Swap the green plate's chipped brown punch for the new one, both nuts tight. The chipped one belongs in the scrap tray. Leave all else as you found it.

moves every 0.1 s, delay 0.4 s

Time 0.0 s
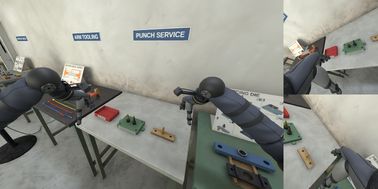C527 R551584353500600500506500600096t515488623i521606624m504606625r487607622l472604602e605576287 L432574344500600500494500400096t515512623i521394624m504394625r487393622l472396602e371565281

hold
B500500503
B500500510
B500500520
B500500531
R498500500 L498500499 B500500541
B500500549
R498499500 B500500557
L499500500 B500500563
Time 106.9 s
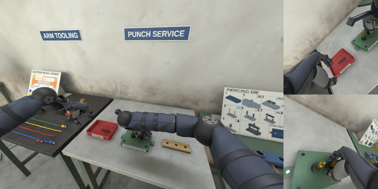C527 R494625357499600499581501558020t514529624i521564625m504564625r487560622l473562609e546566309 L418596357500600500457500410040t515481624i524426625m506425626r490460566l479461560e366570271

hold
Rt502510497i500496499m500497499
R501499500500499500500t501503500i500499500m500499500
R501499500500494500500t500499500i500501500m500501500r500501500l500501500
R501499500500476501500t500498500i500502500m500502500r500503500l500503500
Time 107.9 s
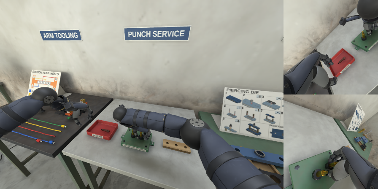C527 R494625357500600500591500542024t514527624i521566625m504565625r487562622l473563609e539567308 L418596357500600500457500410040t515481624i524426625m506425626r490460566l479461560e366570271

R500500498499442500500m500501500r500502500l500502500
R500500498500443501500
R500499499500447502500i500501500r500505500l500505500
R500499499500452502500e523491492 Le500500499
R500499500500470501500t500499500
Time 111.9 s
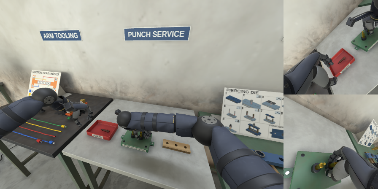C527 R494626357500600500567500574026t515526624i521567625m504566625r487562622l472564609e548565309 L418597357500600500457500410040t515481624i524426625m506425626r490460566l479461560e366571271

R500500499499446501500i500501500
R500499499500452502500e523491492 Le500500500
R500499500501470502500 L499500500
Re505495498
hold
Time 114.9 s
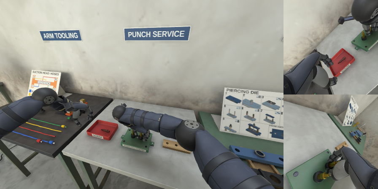C527 R494626356500600500598500517020t515529624i522564625m504564625r487558622l472560609e534568307 L418597357500600500457500410040t515481624i524426625m506425626r490460566l479461560e366571271

R500500500500479500500t500498500i500502500m500502500r500502500l500502500
R500500500500460500500t500497500i500503500m500503500r500504500l500504500
R500500499499448500500t500497500i500503500m500503500r500504500l500504500e546491505
R500500499499444500500
R500500499500443501500r500504500l500504500e554497498
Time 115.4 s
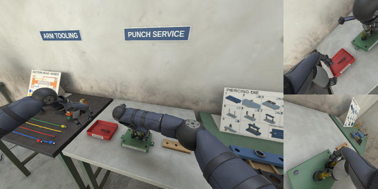C527 R494626356500600500598500521021t515528624i522565625m504564625r487558622l472560609e535568307 L418597357500600500457500410040t515481624i524426625m506425626r490460566l479461560e366571271

R500500498500443501500r500507500l500506500
R500500498500443501500
R500500499499443501500
R500500499499446501500i499500500r500501500
R501500500500451502500e525493492 Le500501500
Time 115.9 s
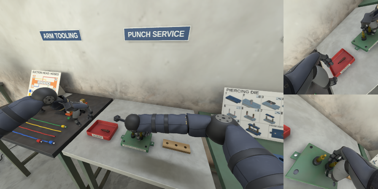C527 R493626356500600499531501595028t515525624i522568625m504568625r487564622l472566609e559564309 L418597357500600500457500410040t515481624i524426625m506425626r490460566l479461560e366571271

R501499501500469502500e513490495
R500498502500489502500t500501500
R499500501500498501500
hold
R501500500t500503500i500497500m500498500r500496500l500497500
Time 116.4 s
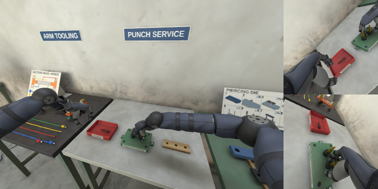C527 R494626356501600500439501579029t515525624i521568625m504568625r487569622l472571609e579561304 L417597357500600500457500410040t515481624i524426625m506425626r490460566l479461560e365571271

Rt500505500i500495500m500495500r500494500l500495500
R500500500499501500500t500505500i500495500r500494500l500495500
Rt500501500m500495500r500494500l500495500
R500500500500501500500t500502500m500499500r500495500l500494500
R500500500500503500500t501508498i500496499m500499499
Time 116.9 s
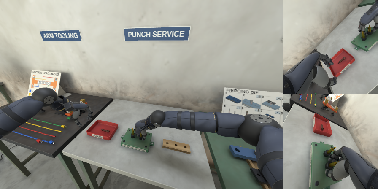C527 R494626356500600500435500576026t515527624i521567625m504567625r487567622l472569609e581559304 L418597357500600500457500410040t515481624i524426625m506425626r490460566l479461560e366571271

R500500500500507500500t502514496i500494498m500498499
R500500500500522499500t502516495i500492497m500497498e494509503
R500500500500539499500
R499500501500550500500i499491497m501495498r500499500
R499500502501555499500
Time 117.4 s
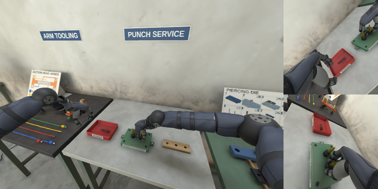C527 R494626356500600499438501579021t515528625i521564626m504564625r487559622l472561609e580559304 L418597357500600500457500410040t515481624i524426625m506425626r490460566l479461560e366571271

R500499502501558499500i499491498
R501499502500558499500m500496499
R501499502500558499500e448514503
R501499501500557499500
R501499500500554499500
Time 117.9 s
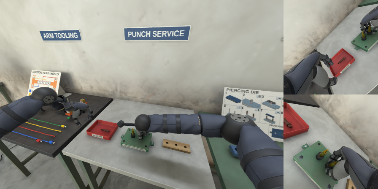C527 R493625356499600499515501599020t515529624i521564625m504564625r487558622l472560609e569562307 L418596357500600500457500410040t515481624i524426625m506425626r490460566l479461560e366571271

R501499500500549498500
R501499500500532499500
R501499500500512500500
hold
L501499499
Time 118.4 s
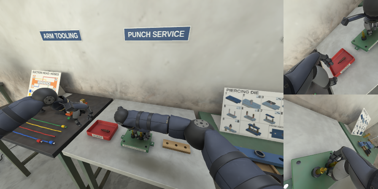C527 R494626356499600500589501545020t514529624i521563625m504563625r487558622l472560609e542568308 L418597357500600500457500410040t515481624i524426625m506425626r490460566l479461560e366571271

Rt502513497i500493498
R500499500500499499500t501505499i500497500m500499500
R500499500500496500500t500499500i500501500m500501500
R500499500500480500500t500498500i500502500m500502500r500502500l500502500
R500500500500461500500t500497500i500503500m500503500r500504500l500504500
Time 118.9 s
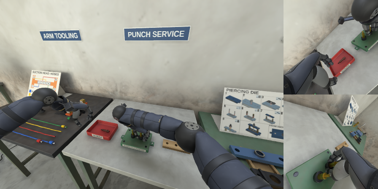C527 R494626357500600500598501518020t514529624i521564625m504563625r487558622l472560609e534570307 L417597357500600500457500410040t515481624i524426625m506425626r490460566l479461560e366571271

R500500499499450501500t500497500i500503500m500503500r500504500l500504500
R500500499499445501500
R500500499500443501500t500499500i500502500r500502500l500502500
R500500498500442501500r500507500l500506500
R500500498500442501500
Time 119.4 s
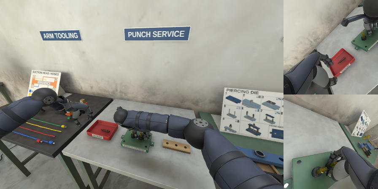C527 R494626357500600500583500555026t515526624i521566626m504566625r487561622l472563609e542568308 L418597357500600500457500410040t515481624i524426625m506425626r490460566l479461560e366571271

R500500499500443501500
R500500499499447501500
R500500499499451501500i500499500e524492492 Le500500500
R500499501500466502500e513487495
R500498502501486502500
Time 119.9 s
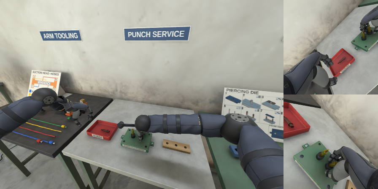C527 R493626356501600499491501600029t514525624i521569626m504568625r487568622l472570609e569561307 L417597357500600500457500410040t515481624i524426625m506425626r490460566l479461560e366571271

R500499501
hold
Rt501501500i500498500m500499500r500498500l500499500
Rt501505500i500493500m500495500r500494500l500495500
L500500500
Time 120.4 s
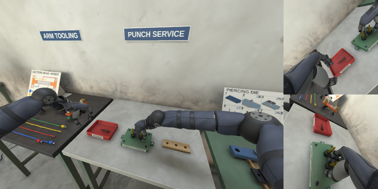C527 R493626356500600500435500576029t514525624i521568626m504568625r487569622l472570609e580557304 L417597357500600500457500410040t515481624i524426625m506425626r490460566l479461560e366571271

Rt500505500i500493499m500494500r500494499l501495500
R500500500500501500500t500499500i500498499m500494500r500494499l501495500
R500501500500503500500t500504499i499495498m500499499r500493500l500493500
R500501499500506500500t501510497i499493498m501499498l500494500
R501501499499518499500t501515496i499491498m501498498e496508502 L501500500
R501500500499536499500t502511497i500492498
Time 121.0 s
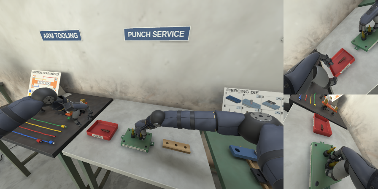C527 R494626356500600500436500576022t515527625i522564626m504564626r487563622l472565609e580557304 L417597357500600500457500410040t515481624i524426625m506425626r490460566l479461560e366571271

R501500501500549500500i499490498m500496499
R500500501501555499500t502511497i499489497
R500500501501557499500t501513497m500495499
R501500501500557499500t501514496
R501500501500557499500
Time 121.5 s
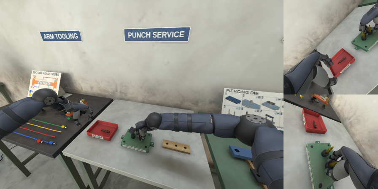C527 R493627356500600498461501592020t515529624i522564626m504564625r487556622l472558609e577561305 L418598357500600500457500410040t515481624i524426625m506425626r490460566l479461560e365571271

R501500501500557499500m500497498e449515500
R501499500500554499500
R501499500499550499500 L500499500
R500500500500535499500
R500499499500515500500
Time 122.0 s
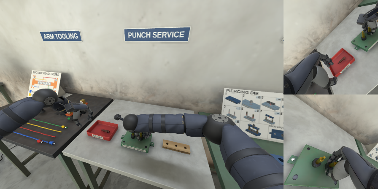C527 R494627357499600500561501579020t515528624i521562626m504562626r487556622l473558609e553564309 L418598357500600500457500410040t515481624i524426625m506425626r490460566l479461560e366571271

hold
R501500500500500500500
hold
R500499499t502514497
R500499500500499500500t501506499i500495499m500498500
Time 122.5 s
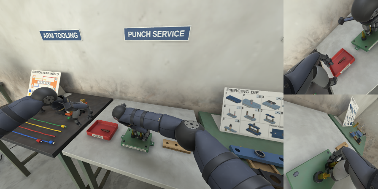C527 R494626357500600499598500518020t514528624i521563626m504563625r487556622l473558609e534568307 L418596357500600500457500410040t515481624i524426625m506425626r490460566l479461560e366571271

R500499500500497500500t500499500i500500499m500501500
R500499500500484500500t500498500i500502500m500502500r500502500l500502500
R500500500500465501500t500497500i500503500m500503500r500504500l500504500
R500500499500452501500t500496500i500504500m500504500r500505500l500505500
R500500499500445501500t500498500e550491503
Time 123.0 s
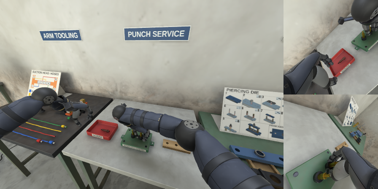C527 R494626357500600499598500518020t515528624i521563626m504563625r487556622l473558609e534568307 L418596357500600500457500410040t515481624i524426625m506425626r490460566l479461560e366571271

R500500499500443501500i500504500r500509500l500509500e554497499
R501500498500443501500t500501500i499502500r500508500l500508500
R501501498500443500500
R500500499499443501500i500499499
R500500499499445501500
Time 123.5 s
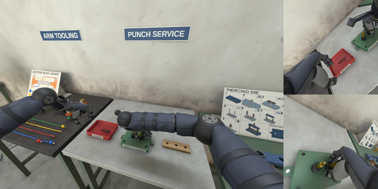C527 R494626357500600500565500576029t515524624i522567626m503568625r487561622l472563609e552564309 L418597357500600500457500410040t515481624i524426625m506425626r490460566l479461560e366571271

R500499500500449501500
R501499501500463502500e515490495 Le500500501
R501499502500483502500
hold
hold
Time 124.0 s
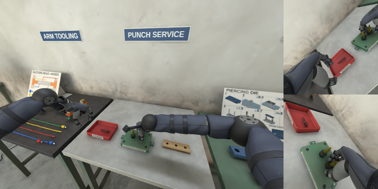C527 R494627356501600499464501593029t515525624i521568625m503568625r487569622l472571609e577562305 L417597357500600500457500410040t515481624i524426625m506425626r490460566l479461560e365571271

R500500501
Rt500505500i500496500m501495500r500494500l500495500
hold
R500500499500501500500t500505500i500496500m500495500r500494500l500495500
Rt500499500i500496500m500495500r501494500l500495500
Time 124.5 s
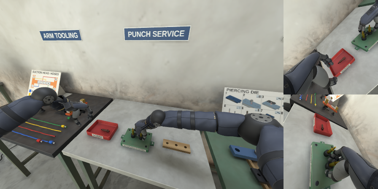C527 R494625356500600499435500576029t515525624i521568625m503568625r487569622l472571609e581558304 L418596357500600500457500410040t515481624i524426625m506425626r490460566l479461560e366570271

R500500500500503500500t501503500i499499500m500499500r500496500
R500500500500505500500t501508498i499497499m500498499l500497500
R500501500500516499500t502515496i499495498m500497498e496507502
R500501500500534499500t502516496i500493498m500496498e487512505 Le500498500
R500500501500548500500i500492498m500495498r500499500l500498500
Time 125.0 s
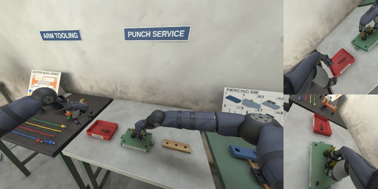C527 R494625356500600499436500577022t514527625i522565625m504564626r487562622l472565609e580559304 L417596357500600500457500410040t515481624i524426625m506425626r490460566l479461560e365570271

R500500502500554500500
R500500502500557499500
R500500502500558499500t501514496
R501500502500558499500
R501500501500557498500
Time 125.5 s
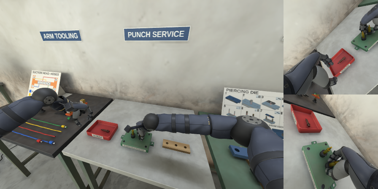C527 R493626356500600499478501597020t515530624i521565625m504564625r487559622l472561609e575562306 L417597357500600500457500410040t515481624i524426625m506425626r490460566l479461560e365570271

R501500501500555498500
R502500501500551499500
R502499500500537499500 L501500500
R501499500500518499500
hold
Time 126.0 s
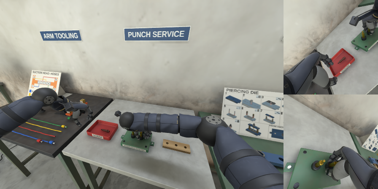C527 R494626357499600499575501566020t514529624i521564625m504563625r487558622l472560609e549566309 L418597357500600500457500410040t515481624i524426625m506425626r490460566l479461560e365570271

hold
hold
R501500500500498500500t501508498i500497499m500498499
R501500500500493500500t499500500i500499500m500499500
R501499500500477500500t500498500i500502500m500502500r500502500l500502500
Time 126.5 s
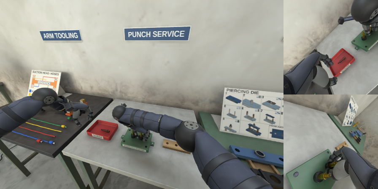C527 R494626356500600500599500517020t514529624i521564625m503563625r487558622l472560609e534569307 L418597357500600500457500410040t515481624i524426625m506425626r490460566l479461560e366570270

R500500500500459501500t500497500i500503500m500503500r500503500l500503500
R500500500499448501500t500497500i500504500m500504500r500505500l500505500
R500500499499443500500i500502500
R500500498500442500500i500501500r500502500l500502500
R499500498500442501500
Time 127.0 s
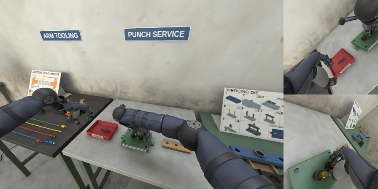C527 R494626357500600500594500533022t514527625i522564625m503564626r487559622l472560609e538568308 L418597357500600500457500410040t515481624i524426625m506425626r490460566l479461560e366570271

R499500498499442501500r500506500l500506500
R500500499499443501500
R501499499500447502500t501501500
R500499500500453502500i499501500m501500500e523492492 Le500499500
R500499501500470501500 Le501503501
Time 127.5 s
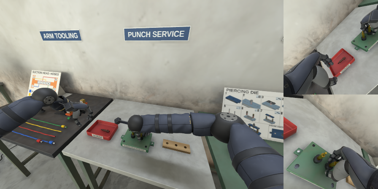C527 R494626356501600499519500598029t514524625i522568625m503568626r487563622l472565609e565561308 L418597357500600500457500410040t515481624i524426625m506425626r490460566l479461560e365570271

R500498502501489501500e502493499
hold
hold
R500500500t500504500i500498500m500497500r500496500l500497500
Rt500506500i500495500m500494500r500494500l500495500
